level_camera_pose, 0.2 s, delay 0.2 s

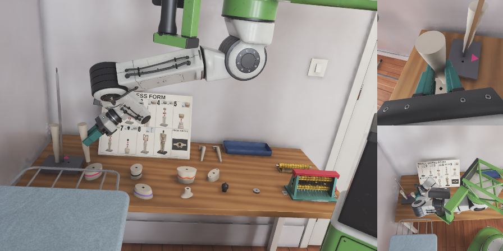R -340 530 1031, -68 65 -34, -45 0 89, 23. Base. Camera 683, 4 38 92, 99 -10 0
R415633508432565466455500589023 B500500500

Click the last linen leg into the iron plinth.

R405633504429556458449500586000
